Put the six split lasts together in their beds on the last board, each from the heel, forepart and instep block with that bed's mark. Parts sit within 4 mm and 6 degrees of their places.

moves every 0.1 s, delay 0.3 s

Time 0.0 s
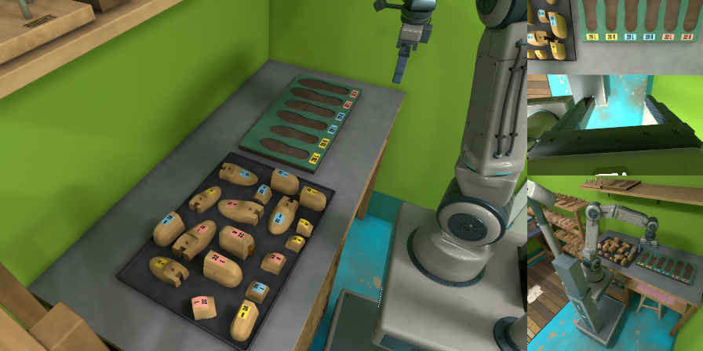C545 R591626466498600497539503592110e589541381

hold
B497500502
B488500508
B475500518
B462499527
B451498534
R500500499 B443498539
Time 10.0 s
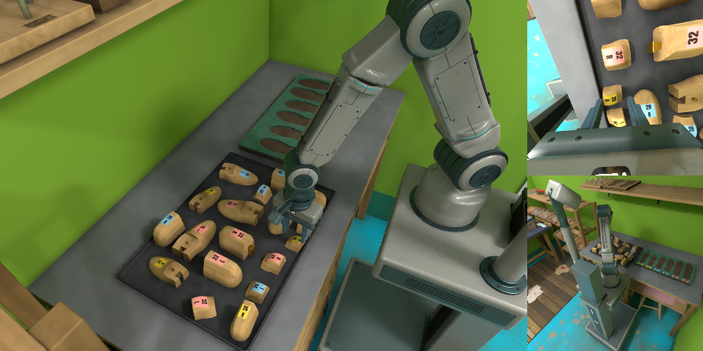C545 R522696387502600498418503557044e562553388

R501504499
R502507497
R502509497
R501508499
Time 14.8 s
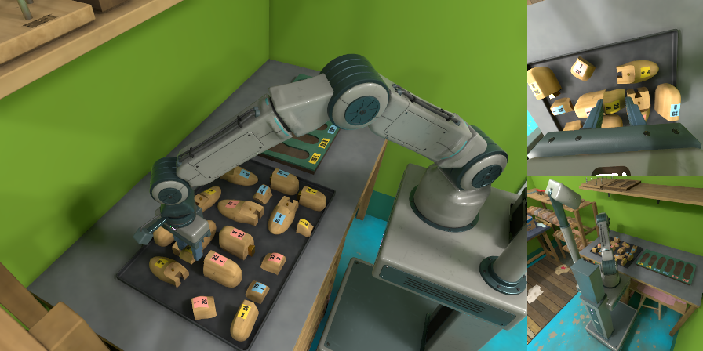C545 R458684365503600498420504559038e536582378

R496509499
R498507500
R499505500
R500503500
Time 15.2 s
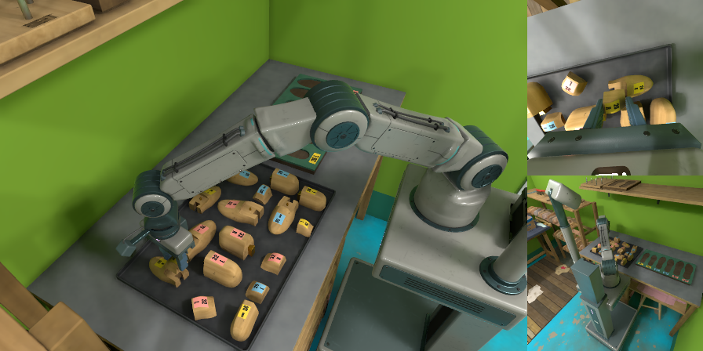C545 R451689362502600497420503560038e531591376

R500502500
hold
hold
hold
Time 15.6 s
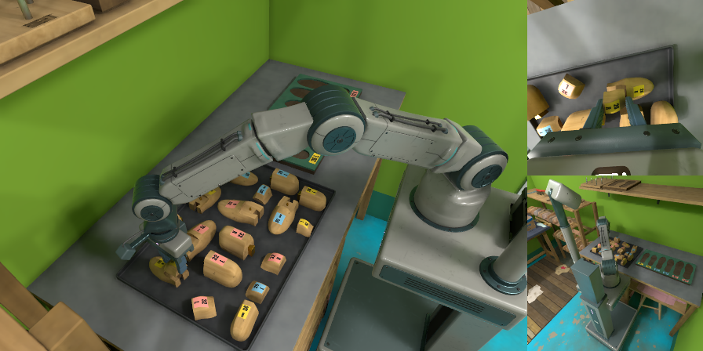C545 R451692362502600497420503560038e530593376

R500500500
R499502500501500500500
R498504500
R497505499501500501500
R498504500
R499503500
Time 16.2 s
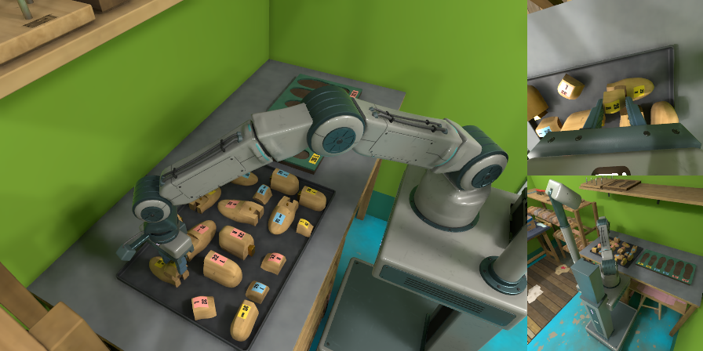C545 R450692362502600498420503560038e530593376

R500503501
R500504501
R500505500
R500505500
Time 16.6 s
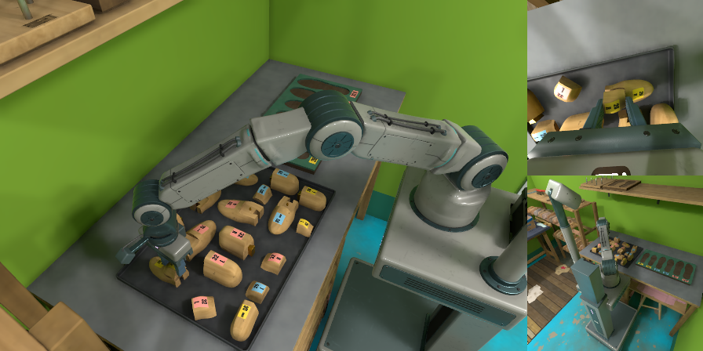C545 R449694362501600499420502560038e529595376

R500503500
hold
hold
R500501500500500500514
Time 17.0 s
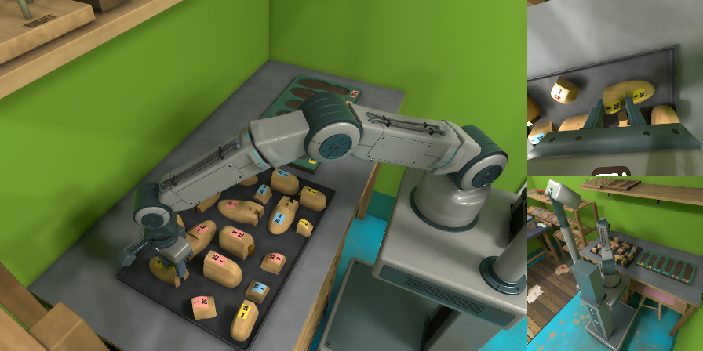C545 R449696362501600499420502560038e529596376

R500501500500500500511
hold
hold
hold
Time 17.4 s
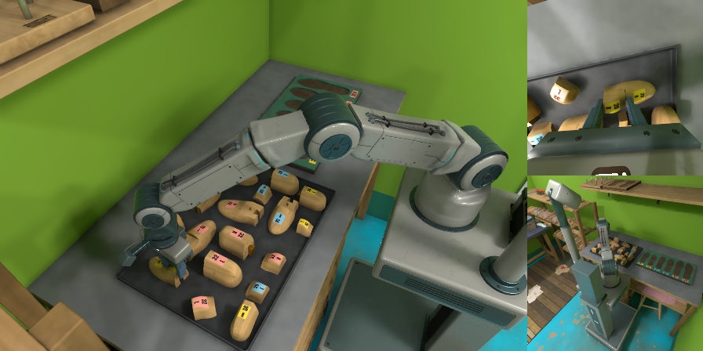C545 R449696362501600499420502560052e529596376

hold
R501493500
R501486500
R501484500
R500487501
R497492503
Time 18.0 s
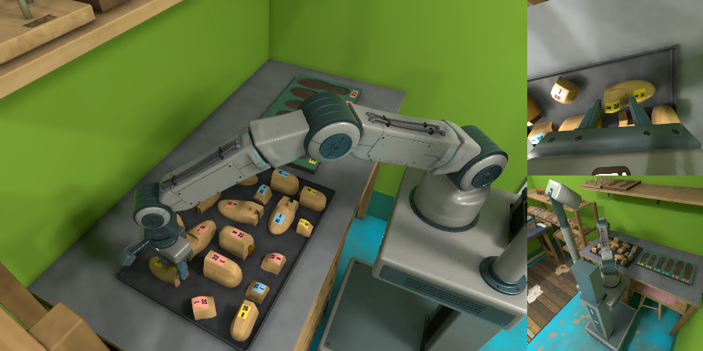C545 R449695362501600499420502560049e529596376

R493496504
R489500506
R487502508
R489503507
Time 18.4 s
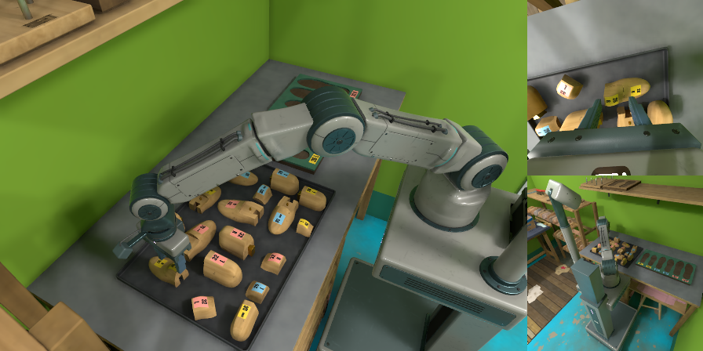C545 R449690363501600499420502560049e530593376

R493504505
R497505502
R499506501
R500506501
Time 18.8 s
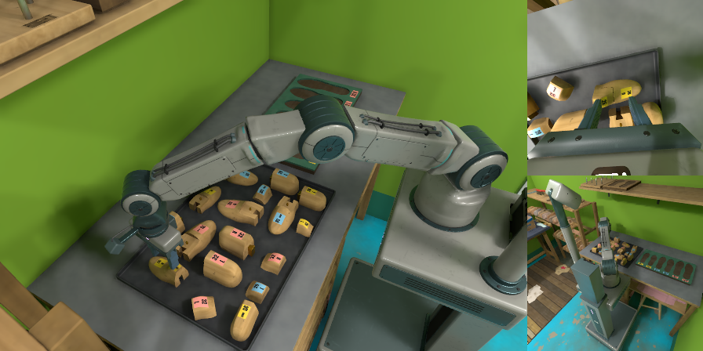C545 R444691366501600499420502560049e527599378

R500507501
hold
hold
R502500500501501500500
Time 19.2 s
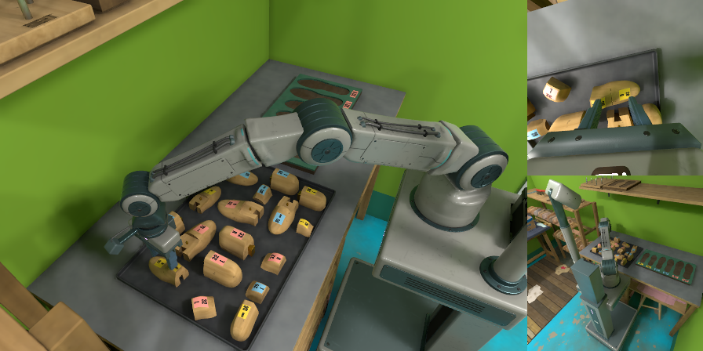C545 R443692366501600498420502560049e526601378

R503493499501504500500
R506488496501511500500
R511485493500518501500
R515491491500525501500
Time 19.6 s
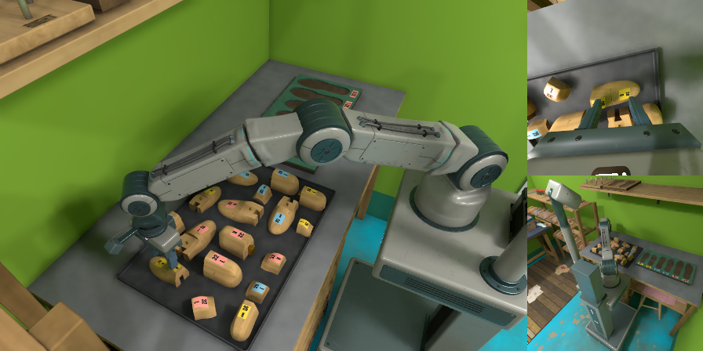C545 R444692366502600499420503561049e526601378

R518496490500529500500
R519499489500531499500e512486483
R518499490500532500500
R518499489500532500500
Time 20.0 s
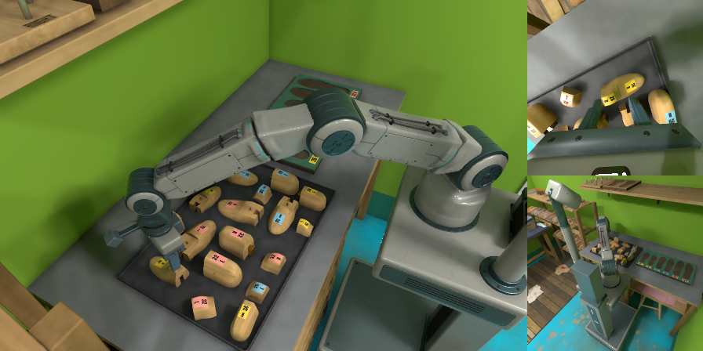C545 R449688363501600498441502581049e530594376

R518499490500532500500
R518498490500531500500
R518498489500531500500
R517498489499532500500
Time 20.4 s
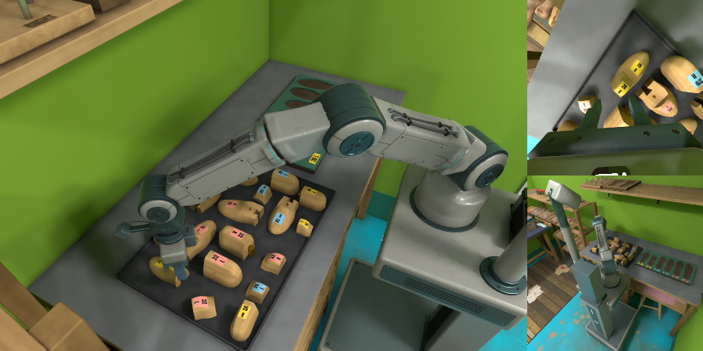C545 R457687358500600498483502599049e535588369

R517499489500532500500
R517500490500531500500
R518500489500531500500
R519500489500532500500
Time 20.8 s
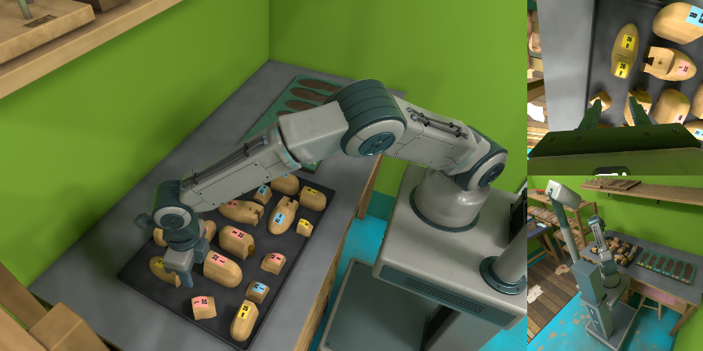C545 R464687353499600498529503596049e540583364

R518499489500532500500
R518499489500531500500e516495482
R518500489500531500500
R518500488500532500500
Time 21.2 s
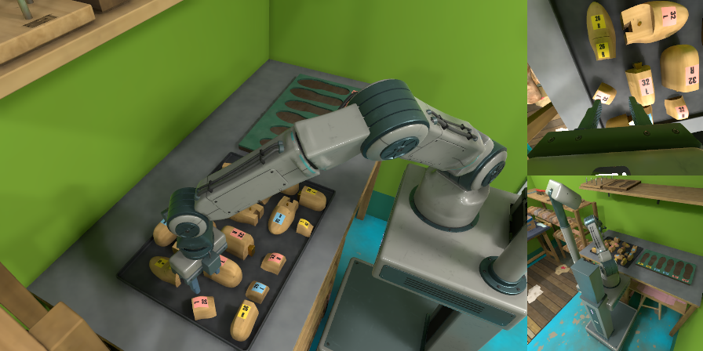C545 R471687348498600499569503573049e546579358

R518499489500532500500
R518499489500531500500
R518499488500531500500
R518500489500531500500
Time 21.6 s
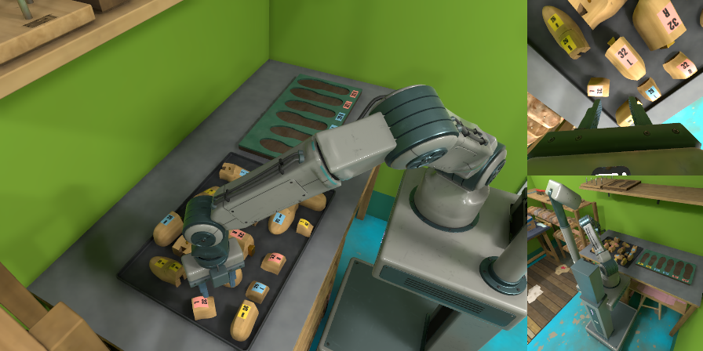C545 R478687343497600500594503534049e552577350

R517501491500530500500
R514502492500526500500
R511505493500520500500
R508508496500513500500
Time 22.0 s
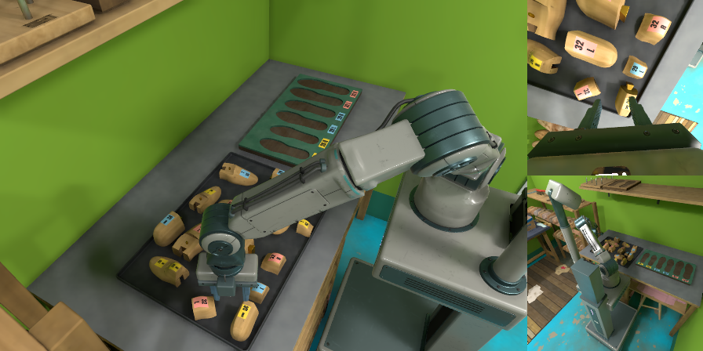C545 R485686338497600501599503490049e559575345

R505509498500507500500
R502507499
R501505499500501500500
R500502500
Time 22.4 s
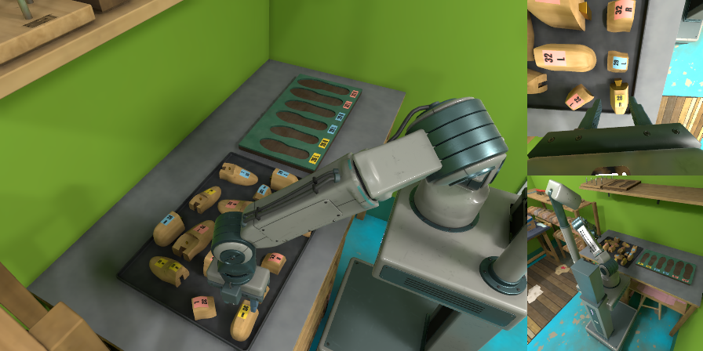C545 R489689336497600501593503464049e563575341

hold
hold
R501507499500501500504
R502515497
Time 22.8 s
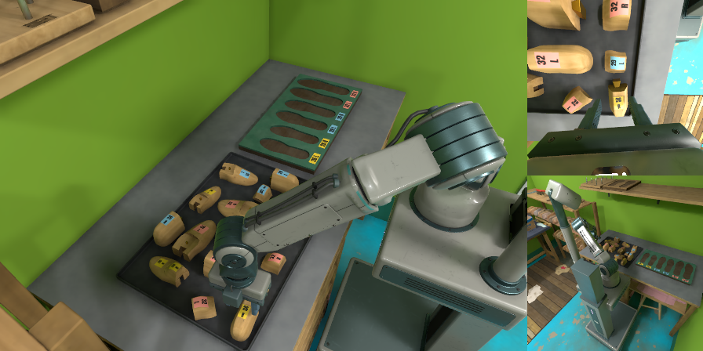C545 R489691336497600502593503463049e563576340

R502523498501501500500
R502525499501501500497e494515491
R501520499e495513493
R500514500e496508496
R500508500
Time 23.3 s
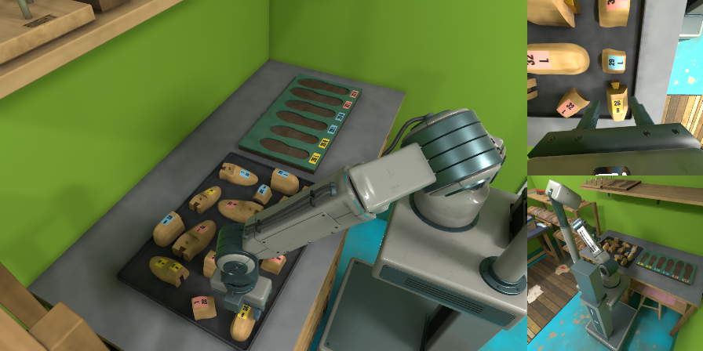C545 R490696335497600502592503462053e562579338

R499505500
hold
hold
hold
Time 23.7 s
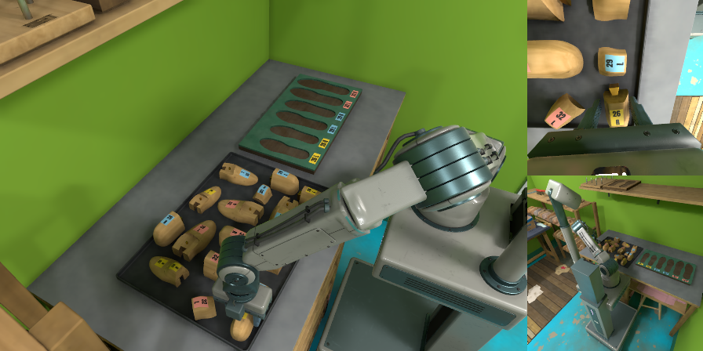C545 R490703335497600503592503461050e560583336

hold
R501500500500500500490
hold
hold
hold
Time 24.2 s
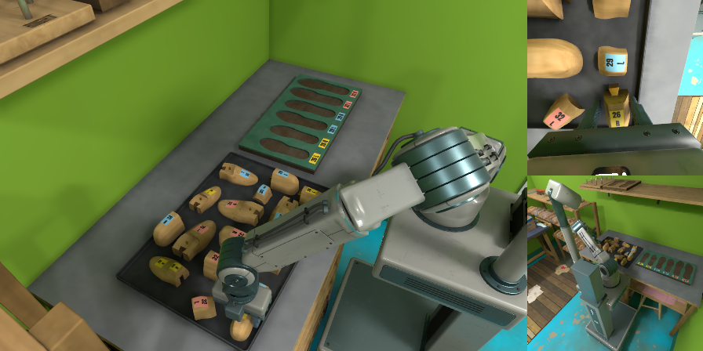C545 R490703335497600503592503461047e559583336

R500500500500500500496
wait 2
R500491502
R501480505500499500500
R504467514500496500500
R508462525500493500500
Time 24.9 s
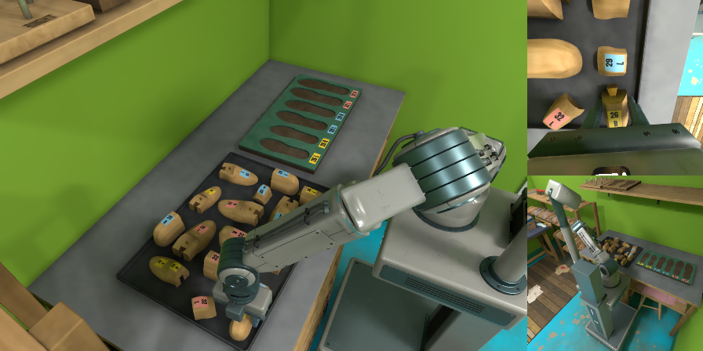C545 R490703335497600503592503461044e560583336

R513467540500489500500
R516478551500486499500
R518488557500484499500
R517494560500484500500
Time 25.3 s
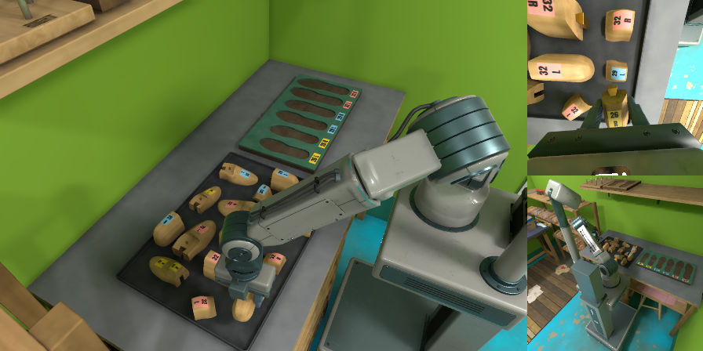C545 R492690342497600502595504468044e564575341

R517497562500484500500e499482533
R517498563500484500500
R516499562501484499500
R516500560501483499500
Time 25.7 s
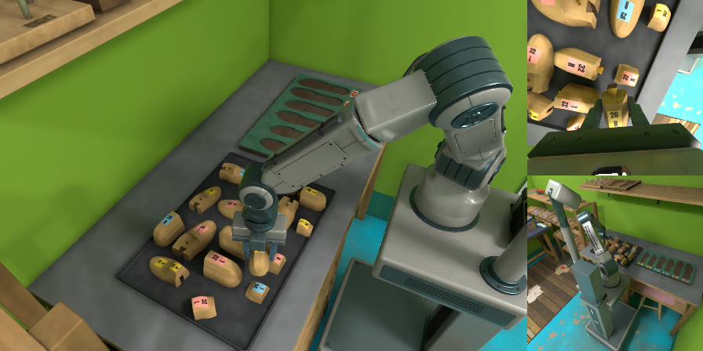C545 R499685366496600501599504490044e565562355

R517500561500483500500
R518499561500484500500
R519498563500484500500
R518498562500484500500
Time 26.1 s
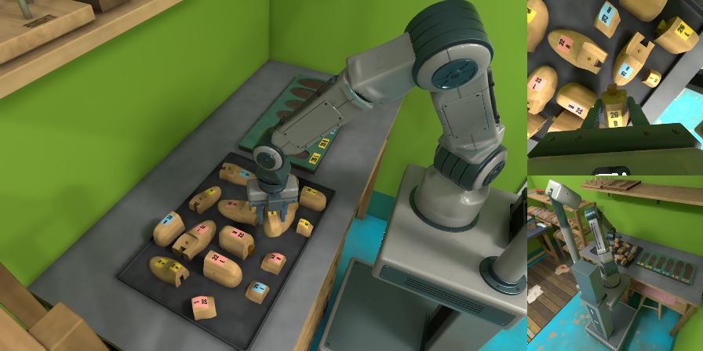C545 R507685391497600501599503515044e564557369

R519498562500483500500
R519498562500483500500
R518499562501484500500e497500532
R517499561501484500500
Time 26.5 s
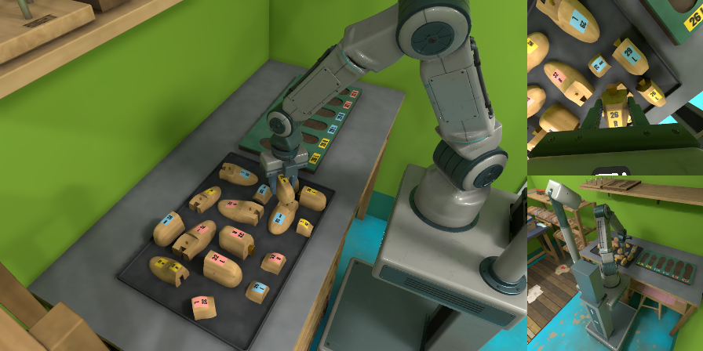C545 R515685417496600499593504537044e564553386

R516499560500483500500
R517499560500483500500
R518499560500484500500
R518500559501484500500
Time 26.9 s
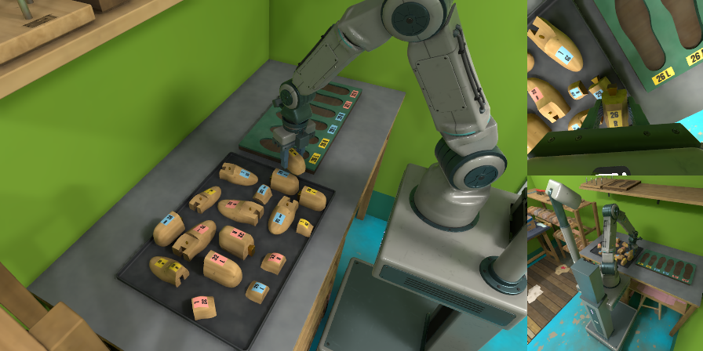C545 R522684443496600499581504558044e563552401

R518503560501484500500
R517507558500484500500
R513514549500486500500
R509519538501490500500
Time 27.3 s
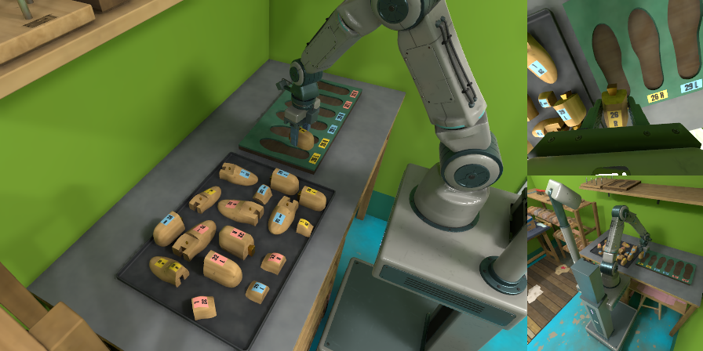C545 R530684468497600498565504576044e563555417

R505520522501494500500
R503517511500497500500e493512512
R502511504
R500507501
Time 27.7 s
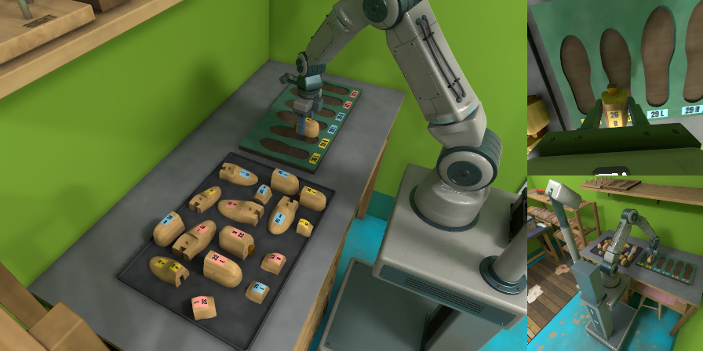C545 R535691487497600497551503586044e562561432

hold
hold
hold
R501500500
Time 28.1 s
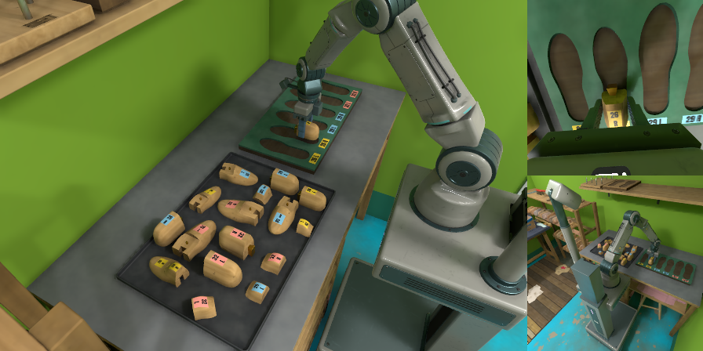C545 R536695489497600497549504587044e560565436

R501502500
R501503500
R500503500501500500500
R500503500
R500504500
R500505501
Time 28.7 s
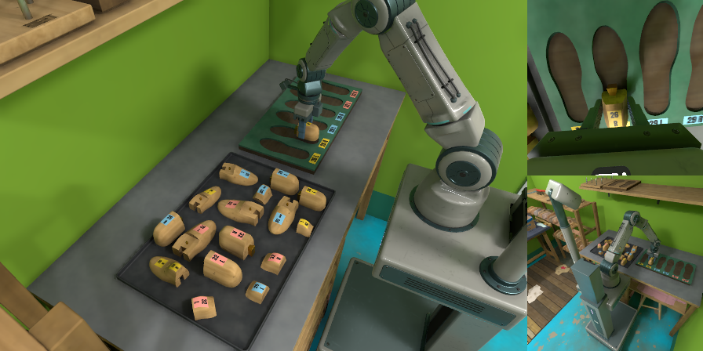C545 R536696489497600497549504587044e560565436

R500505501
R500505500
R500505500
R500505500
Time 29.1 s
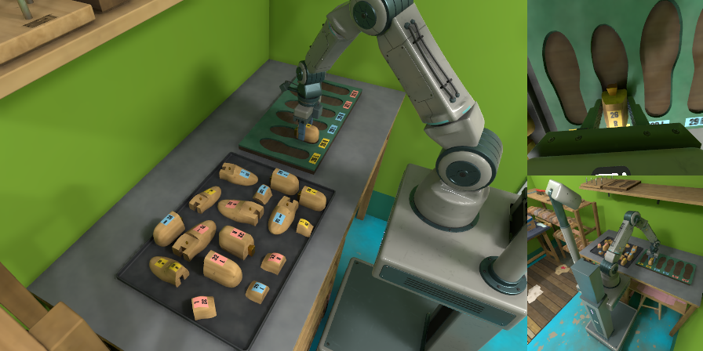C545 R536698489498600498549503587044e559566437

R500503500
R500500500
hold
hold
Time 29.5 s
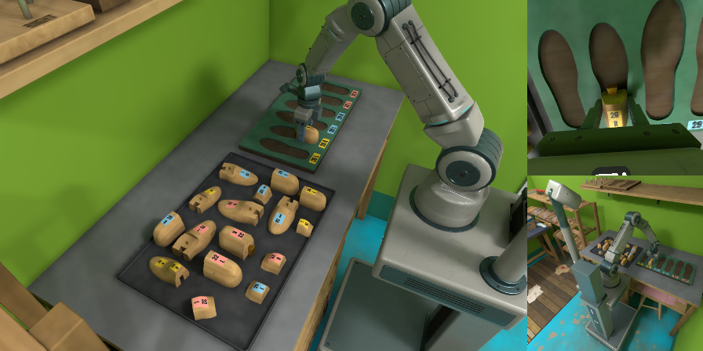C545 R536700489497600498549503587044e559567438

hold
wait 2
R500500500500501500514
R500500500500501500511
hold
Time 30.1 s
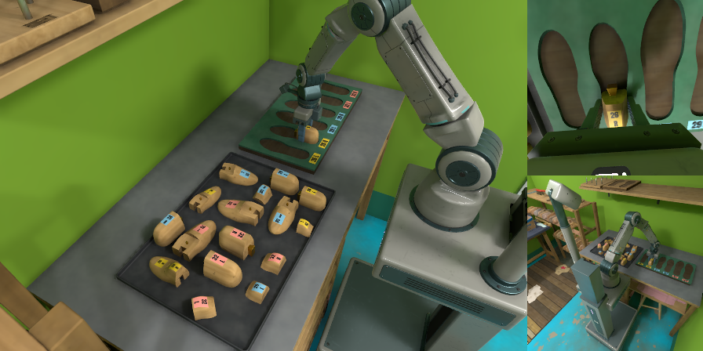C545 R536700489497600498549503587044e559567438

hold
hold
hold
R500493500
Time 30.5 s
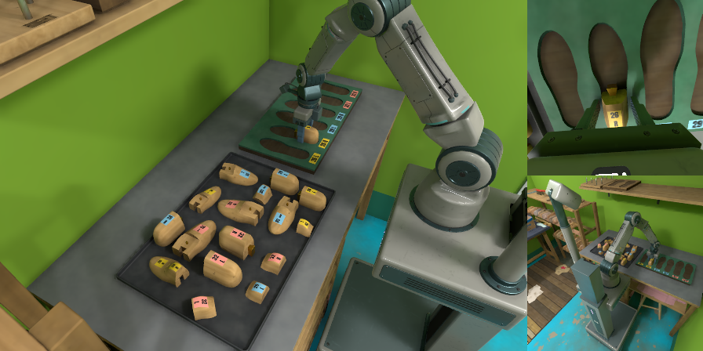C545 R536700489497600498550503587055e559567438

R500484499500499500500
R500472498
R499464495
R495467485
R490477472
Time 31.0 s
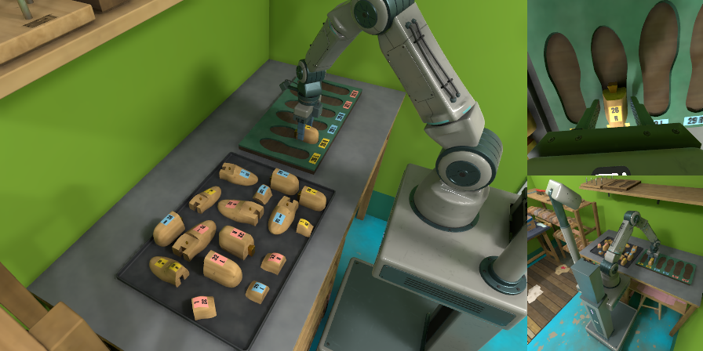C545 R536695489497600498549503587055e560565436

R485489457
R481498447500499500500
R479504441
R479505440499499500500
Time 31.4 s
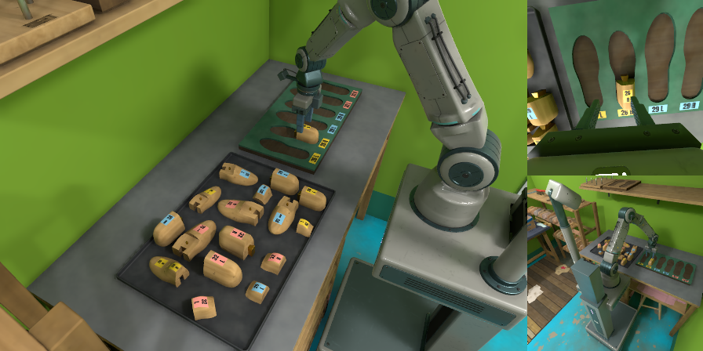C545 R533683481497600498549503587055e564558428

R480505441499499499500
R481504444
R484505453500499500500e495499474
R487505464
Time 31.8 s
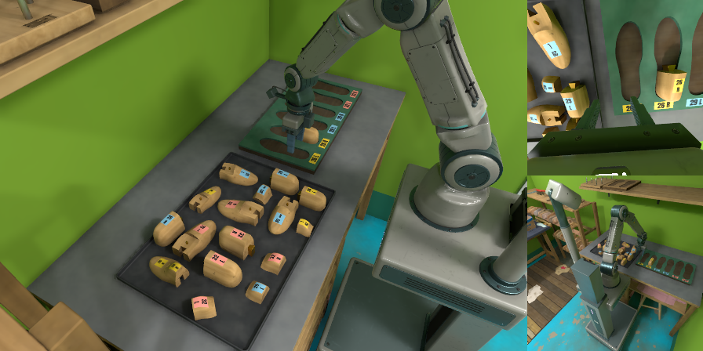C545 R525685456497600498548503588055e564554415

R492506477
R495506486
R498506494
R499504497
